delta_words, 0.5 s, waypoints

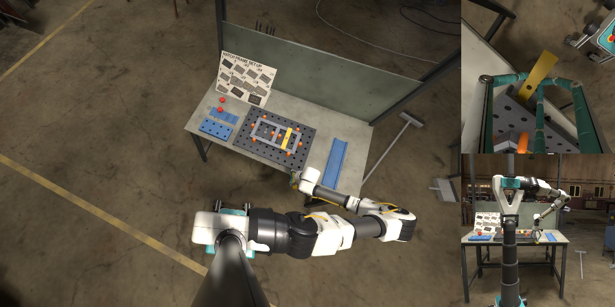R 413 1211 282, 2 99 16, -99 0 11, 18, tips 0 -28 198, 3 8 196, -4 9 196. Base. Camera 2042, -1 93 36, 100 1 0

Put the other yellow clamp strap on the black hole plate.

R left 2 up 2 near 16 tipaway 0 open 21t500540485i468473477m531476479 B500500500
